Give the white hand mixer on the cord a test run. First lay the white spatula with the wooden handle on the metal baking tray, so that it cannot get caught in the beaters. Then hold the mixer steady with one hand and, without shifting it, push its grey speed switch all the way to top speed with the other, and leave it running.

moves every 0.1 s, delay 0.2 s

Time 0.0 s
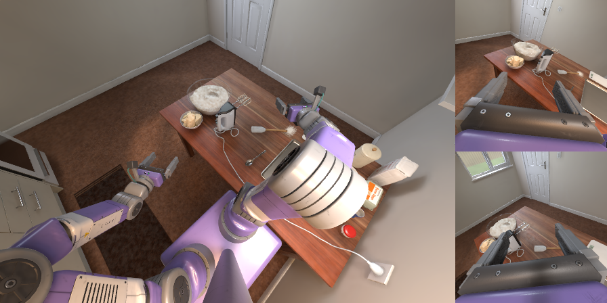C562 R561618370491537593600502509094e528557265 L432650322523537590597495478094e422565229

hold
R500501500 L500501500
R500504500e500504500 L500504500e500504500
R500509500e500510500 L500509500e500509499
R500514500e500514500 L500513500e500514499
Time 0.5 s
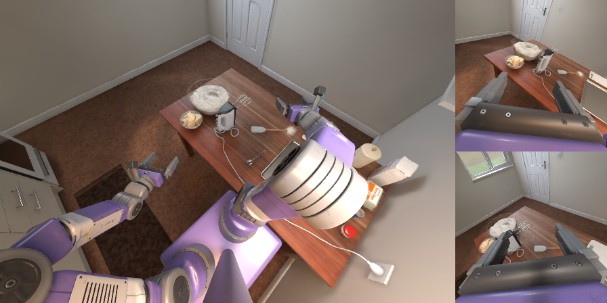C562 R561618370491537593600502509094e528557265 L432650322523537590597495478094e422565230

R500517500e500518500 L500517500e500517499
R500521500e500520500 L500521500e500520501
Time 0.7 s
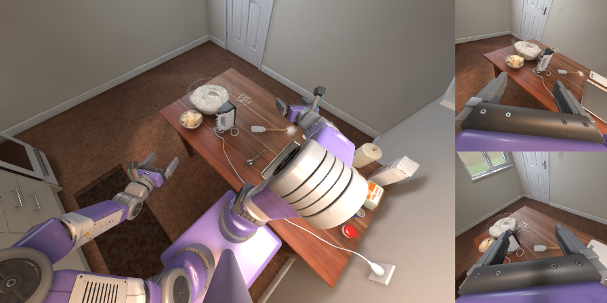C562 R561618370491537593600502509094e528557265 L432650322523537590597495478094e422565230

R500524500e501521502 L500524500e499522504
R500524500e502520502 L500524500e499522504
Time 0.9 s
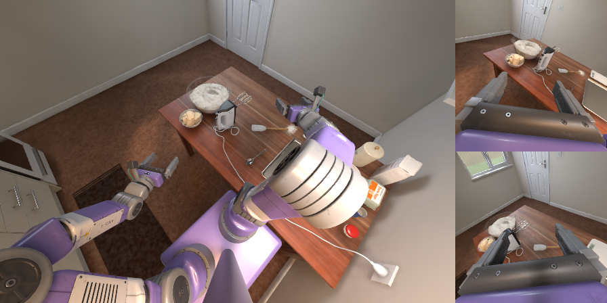C562 R561618370491537593600502509094e528558265 L432651322523537590597495478094e422566230

R500523500e501520501 L500523500e499521503
R499521500e500520501 L500522500e499521501
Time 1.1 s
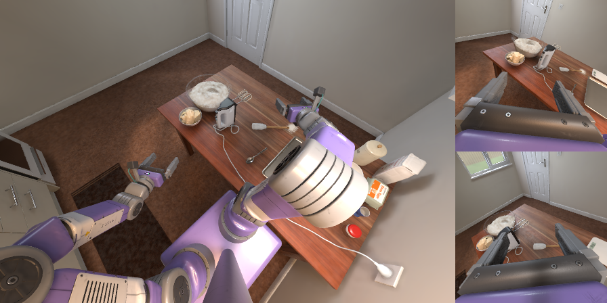C562 R561619370491537593600502509094e528558266 L432651322523537590597495478094e422567231

R500520500e500520500 L500521500e500520500
R500519500e500520499 L500519500e501520499
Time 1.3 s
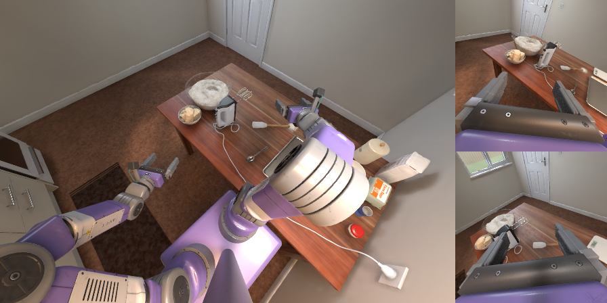C562 R561620370491537593600502509094e528557266 L432652322523537590597495478094e422566231

R500520500e500520500 L500519500e500520499
R500519500e500520500 L500519500e500520499
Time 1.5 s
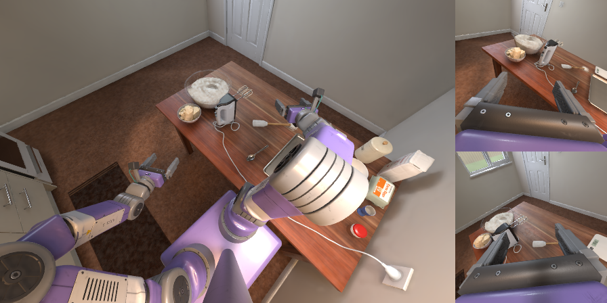C562 R561620370491537593600502509094e528558266 L432652322522537590597495478094e422567231

R500520500e500520500 L500521500e500520500
R500520500e500520500 L500520500e500520500
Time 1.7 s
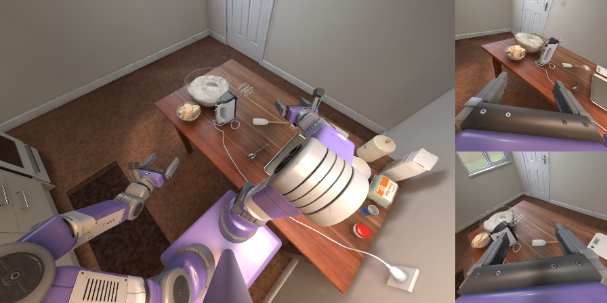C562 R561620370491537593600502509094e528558266 L432652322523537590597495478094e422567231

R500520500e500520500 L500519500e501520499
R500520500e500520500 L500520500e500520500
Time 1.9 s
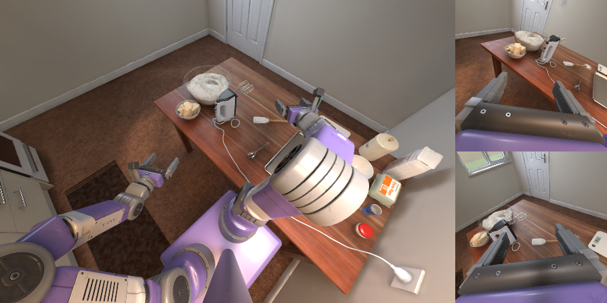C562 R561620370491537593600502509094e528557266 L432652322523537590597495478094e422566231

R500520500e500520500 L500520500e500520500
R500519500e500520499 L500519500e500520499
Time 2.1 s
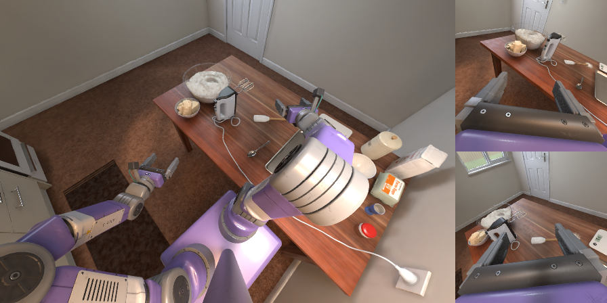C562 R561620370491537593600502509094e528558266 L432652322523537590597495478094e422567231

R500520500e500520500 L500520500e500520500
R500519500e500520500 L500520500e500520500
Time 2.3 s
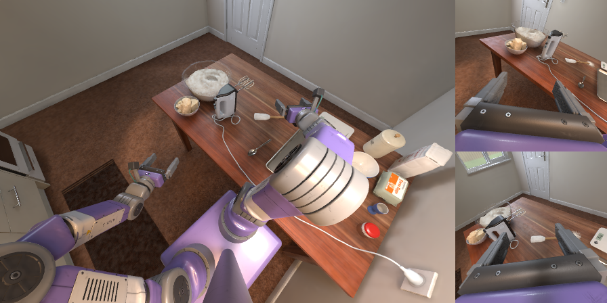C562 R561620370491537593600502509094e528558266 L432652322523537590597495478094e422567231

R500520500e500520500 L500520500e500520500
R500520500e500520500 L500520500e500520500
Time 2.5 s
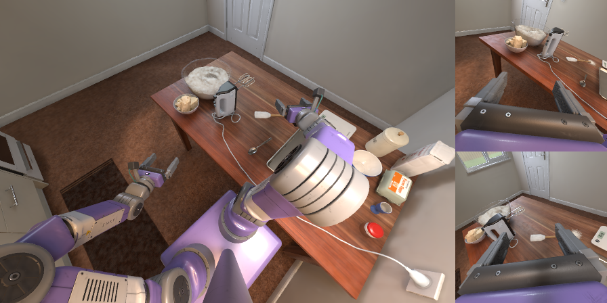C562 R561620370491537593600502509094e528558266 L432652322523537590597495478094e422567231

R500521500e500520500 L500520500e500520500
R500520500e500520500 L500519500e501520499
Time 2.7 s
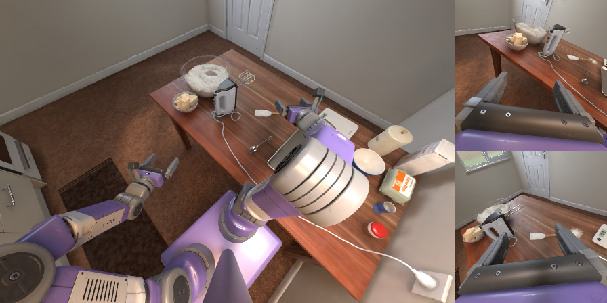C562 R561620370491537593600502509094e528557266 L432652322523537590597495478094e422566231

R500520500e500520500 L500520500e501520499
R500520500e500520500 L500521500e500521500
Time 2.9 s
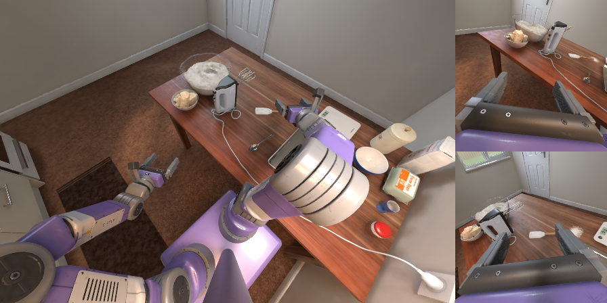C562 R561620370491537593600502509094e528557266 L432652322523537590597495478094e422566231

R500520500e500520500 L500521500e500521500
R500520500e500520500 L500520500e500520499
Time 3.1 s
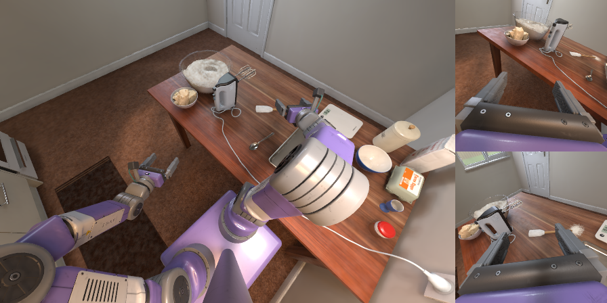C562 R561620370491537593600502509094e528558266 L432652322522537590597495478094e422567231

R500519500e499520499 L500519500e501520498
R500516500e498521497 L500516500e502519495
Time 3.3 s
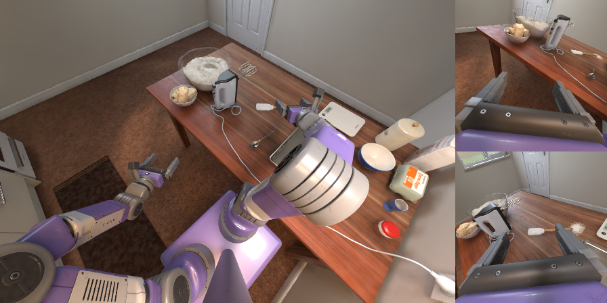C562 R561619370491537593600502509094e528557266 L432652322523537590597495478094e422566231

R500512500e498518497 L500512500e502515494
R500508500e499511499 L500507500e501509497
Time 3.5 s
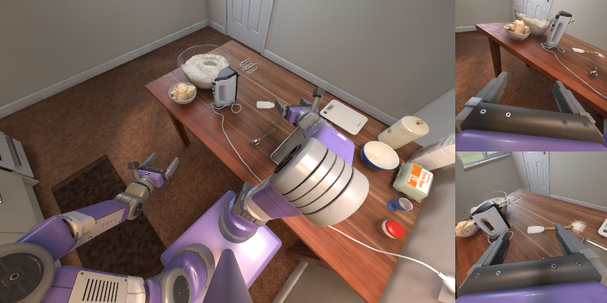C562 R561619370491537593600502509094e528557265 L432651322522537590597495478094e422565230

L500503500
R500501500
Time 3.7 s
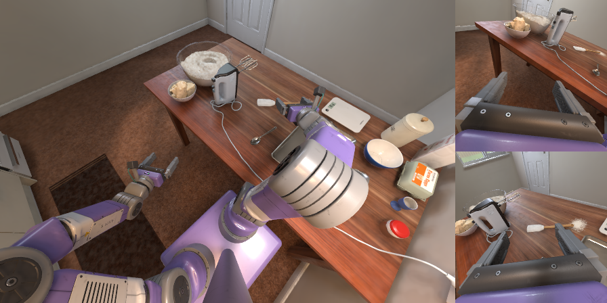C562 R561618370491537593600503509094e528557265 L432650322523537590597495478094e422565229

hold
hold
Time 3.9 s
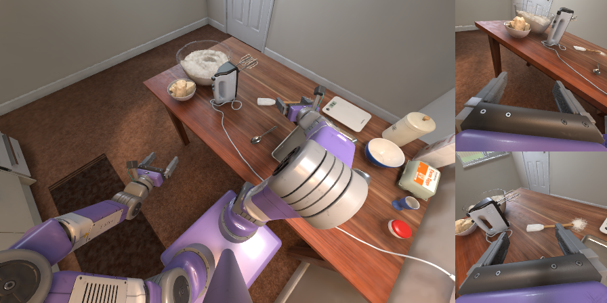C562 R561618370491537593600502509094e528557265 L432650322523537590597495478094e422565229

hold
R503506508497504502497
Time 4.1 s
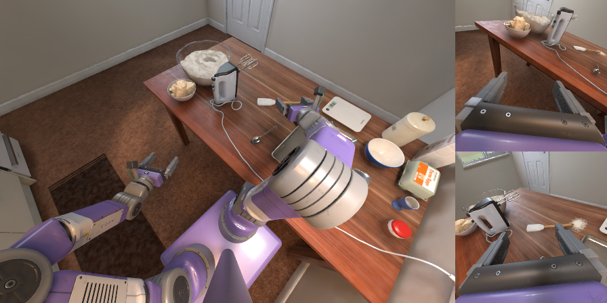C562 R561618370491537593600502509094e528557265 L432650322523537590597495478094e422565229

R506511518495508503491
R508515525493511504500
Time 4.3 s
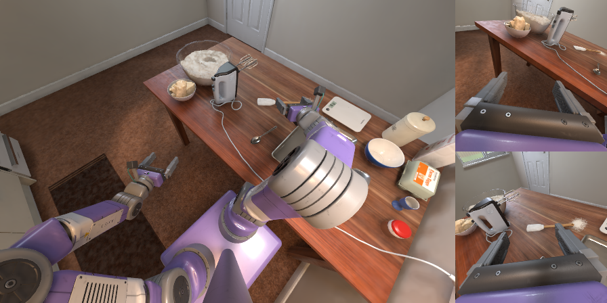C562 R562619373494539592600505505094e528557266 L432650322523537590597495478094e422565230

R510518527491513505492
R511519528490514505500
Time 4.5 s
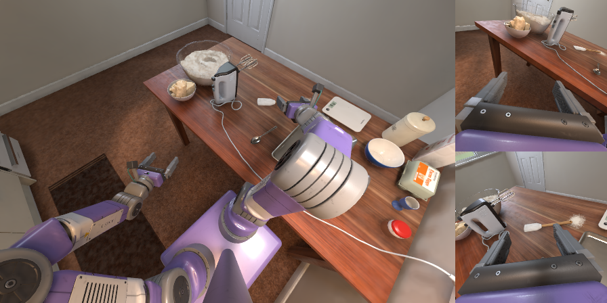C562 R564623379500544590600508496080e530557270 L432650322523537590597495478094e422565229

R511519528490515504495
R510518526490516504500
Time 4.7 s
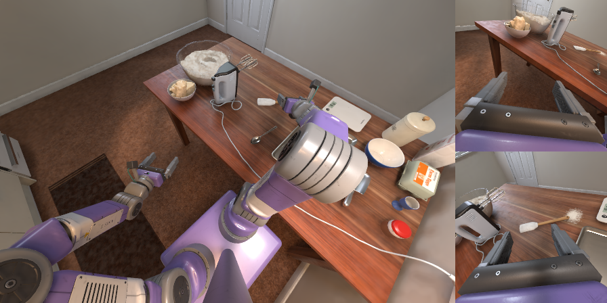C562 R566627385508551585598511484074e532557276 L432650322523537590597495478094e422565229

R510517524491517504495
R510516521492516503500
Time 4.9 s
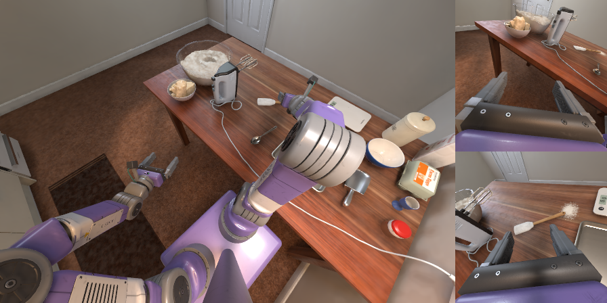C562 R568631391517558580595512472069e535558282 L432650322523537590597495478094e422565229

R509515519493515502496
R508514518493515502500
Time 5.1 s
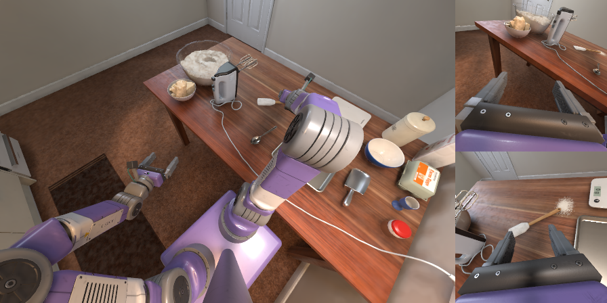C562 R570635395525563574591512460065e538560288 L432650322523537590597495478094e422565229

R508515518492516502495
R508516518492517502500
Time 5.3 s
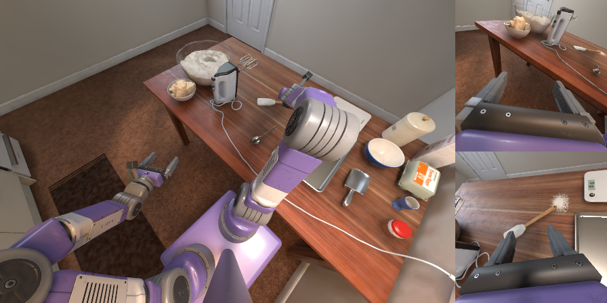C562 R571637398530566569587511452065e539562294 L432650322523537590597495478094e422565229

R509516518493517502496
R508515517494517501500
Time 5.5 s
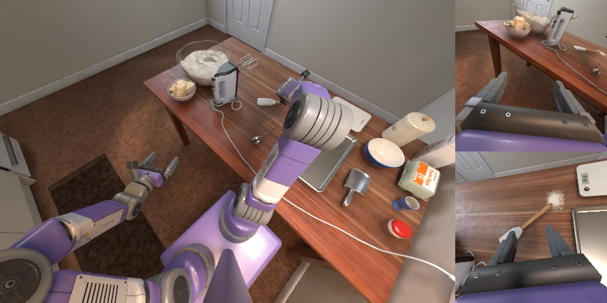C562 R574642403539572558578509437056e541564301 L432650322522537590597495478094e422565229

R507515515495518501496
R506514515496518501500
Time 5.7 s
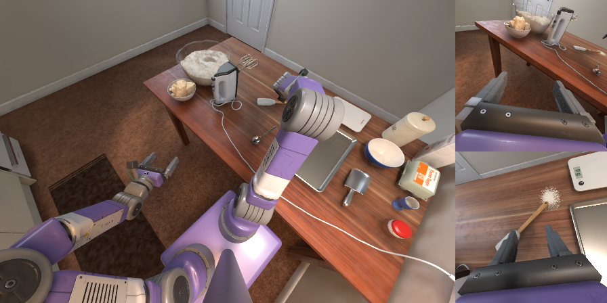C562 R575644406544574552571507430056e542568308 L432650322522537590597495478094e422565229

R507514514496518501500
R506514513496518501500
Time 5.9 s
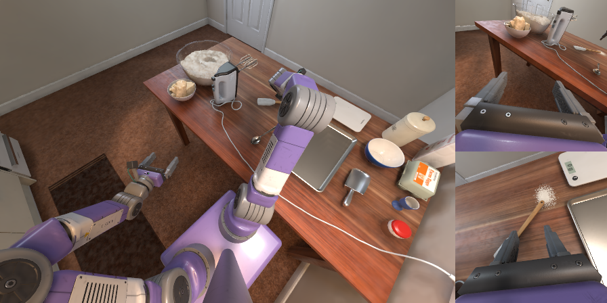C562 R577648410551576540558505419052e542573316 L432650322522537590597495478094e422565229

R506514513497519501500
R505514512498519502500
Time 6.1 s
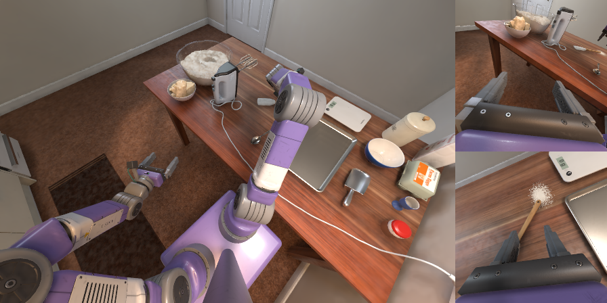C562 R578651413555578530546503411052e541578323 L432650322522537590597495478094e422565229

R504514511499518502497
R504513511500518502500
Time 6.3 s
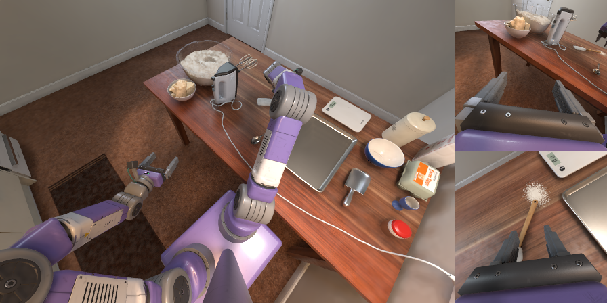C562 R579655415557579521532502405052e541584330 L432650322522537590597495478094e422565229

R504513511500519503500
R503512510501517503500
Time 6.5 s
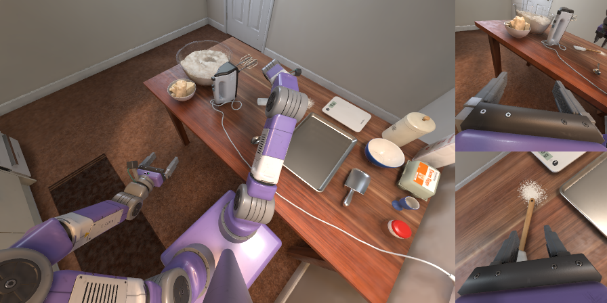C562 R580657418558580513518502402050e540591336 L432650322522537590597495478094e422565229

R503511509503515502500
R502508507503512502500
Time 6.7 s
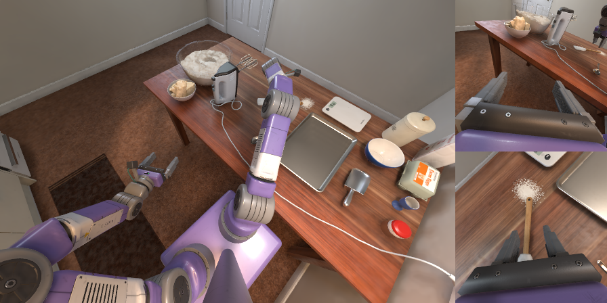C562 R580659419557582507508503400049e539599341 L432650322522537590597495478094e422565229

R501506505502509502500
R501504502502506501500
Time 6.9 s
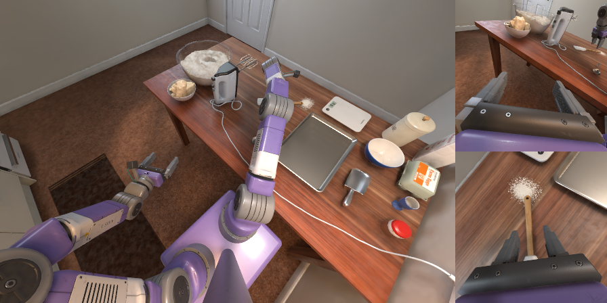C562 R581661421557582504499505400049e538606345 L432650322523537590597495478094e422565229

R501501501501502500500
hold
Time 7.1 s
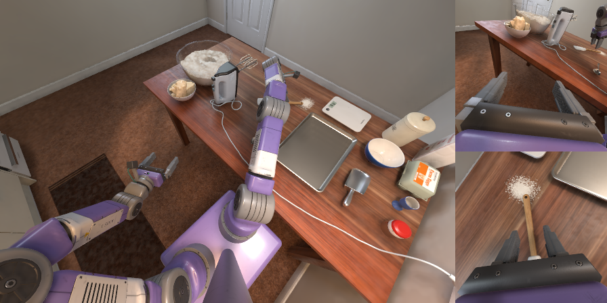C562 R581662421556583502493507400049e537609346 L432650322523537590597495478094e422565229

hold
R499502500
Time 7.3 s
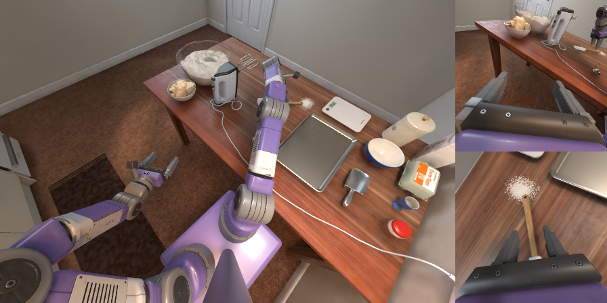C562 R581662421556583502493507400049e537610346 L432650322523537590597495478094e422565229

R497509502
R495516504500501500500
